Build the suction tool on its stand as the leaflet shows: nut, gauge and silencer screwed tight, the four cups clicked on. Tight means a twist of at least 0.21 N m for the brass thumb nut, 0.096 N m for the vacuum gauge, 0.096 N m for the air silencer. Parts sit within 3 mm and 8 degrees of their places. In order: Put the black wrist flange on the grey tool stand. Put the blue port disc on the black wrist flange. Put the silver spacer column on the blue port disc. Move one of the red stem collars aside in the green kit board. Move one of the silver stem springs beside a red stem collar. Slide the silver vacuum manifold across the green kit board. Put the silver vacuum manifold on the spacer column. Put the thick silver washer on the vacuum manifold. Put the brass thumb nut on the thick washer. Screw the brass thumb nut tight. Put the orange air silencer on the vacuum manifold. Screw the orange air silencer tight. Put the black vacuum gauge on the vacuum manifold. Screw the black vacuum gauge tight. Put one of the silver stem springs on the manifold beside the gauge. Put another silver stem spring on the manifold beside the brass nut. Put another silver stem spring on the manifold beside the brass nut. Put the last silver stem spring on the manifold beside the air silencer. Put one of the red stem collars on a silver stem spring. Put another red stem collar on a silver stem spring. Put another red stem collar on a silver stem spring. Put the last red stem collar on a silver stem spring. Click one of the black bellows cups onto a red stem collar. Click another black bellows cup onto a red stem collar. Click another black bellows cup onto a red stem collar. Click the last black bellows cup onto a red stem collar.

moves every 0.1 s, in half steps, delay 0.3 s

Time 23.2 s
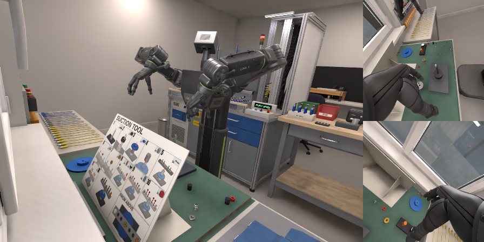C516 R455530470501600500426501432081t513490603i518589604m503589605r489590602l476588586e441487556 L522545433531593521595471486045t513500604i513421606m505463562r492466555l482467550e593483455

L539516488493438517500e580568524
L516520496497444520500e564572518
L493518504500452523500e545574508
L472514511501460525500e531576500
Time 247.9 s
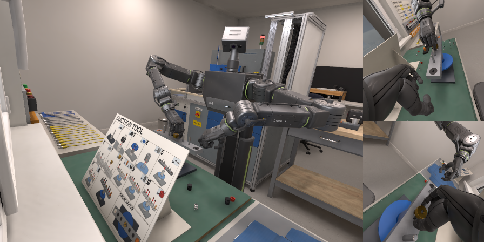C516 R498574458499600501573502432021t512516604i512562606m505537562r492534555l482533548e460501536 L533572420505596526597501477017t514481590i514440592m505463562r492466555l482467550e626528409

R503500503501396498500e546506415
R503498503501434498500
hold
hold
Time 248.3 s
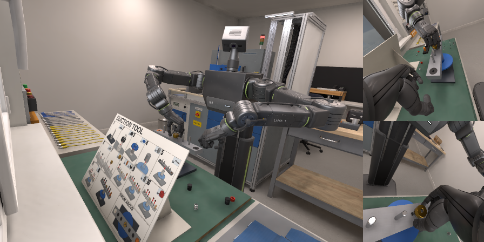C516 R498574458499600501600501504021t512516604i512562606m505536562r492534556l482533550e463512525 L533572420505596526597501477017t514481590i514440592m505463562r492466555l482467550e626527410

hold
hold
Rt500503500i500495500
R500500500t500505500i500493500
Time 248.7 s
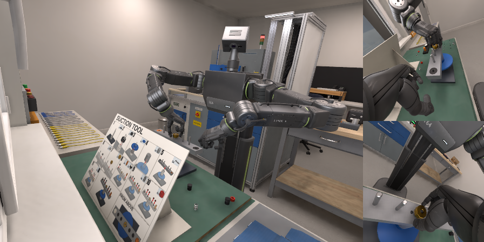C516 R498574458500600501595500532021t512516604i512562606m505536562r492534556l482533550e467511519 L533572420505596526597501477017t514481590i514440592m505463562r492466555l482467550e626528409

Ri500493500
Rt500504500i500494499
R499498502t501500500i500496499
Rt500505499i501491498m500500499r500500499l500500499
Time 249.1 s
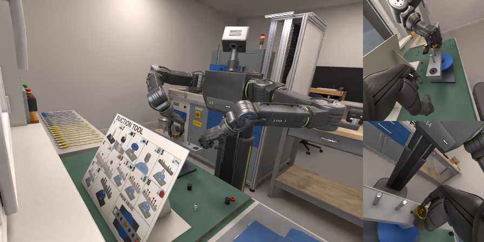C516 R498574458500600501595500532017t512518604i512559606m505536562r492534556l482533550e467511518 L533572420505596526597501477017t514481590i514440592m505463562r492466555l482467550e626528410

Rt501510497i502487496m500500497r500500497l500500498
Rt501513496i503484495
Rm500500497l501500498
Rm500500497r500500498l501501498
R499498504500506500500r500500498
R499498504500538500500t501512498m500500497r500500498l500500498e487488525
R499498504499576502500r500500498l500500498
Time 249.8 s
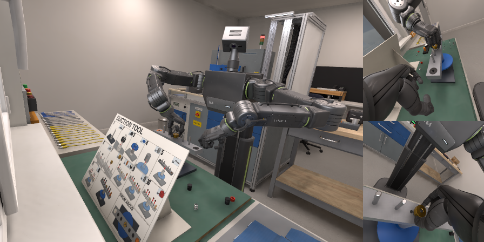C516 R498574458500600501595500532012t513521604i513556605m505537559r492534553l482533548e467511518 L533572420505596526597501477017t514481590i514440592m505463562r492466555l482467550e626528409

R499498504499606502500
R499498504500622500500m500500498r500500498l500500498e465460582
R497498503499626498500
R497498503499628498500e486436565
